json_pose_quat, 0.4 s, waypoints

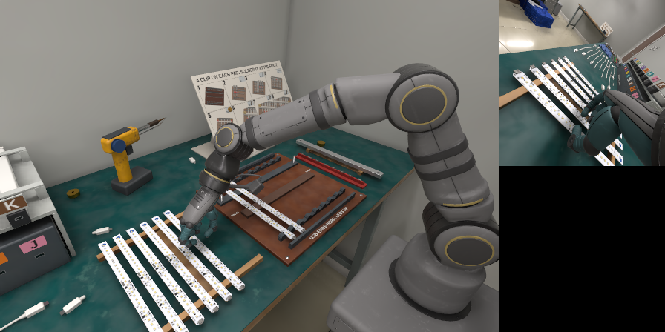R 417 320 24, 0 0 -100, -1 100 0, 10, tips 15 23 91, 14 56 91, 5 37 62. Base. Camera 61 520 450, 62 -59 -52, -68 -74 2
{"arm": {"position": [0.417, 0.320, 0.024], "rotation": [0.001, 0.005, -1.000, 0.001], "gripper": 0.010, "thumb": [0.015, 0.023, 0.091], "index": [0.014, 0.056, 0.091], "middle": [0.005, 0.037, 0.062]}, "base": [0.000, 0.000, 0.000]}

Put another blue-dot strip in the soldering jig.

{"arm": {"position": [0.417, 0.319, 0.001], "index": [0.015, 0.055, 0.091]}}
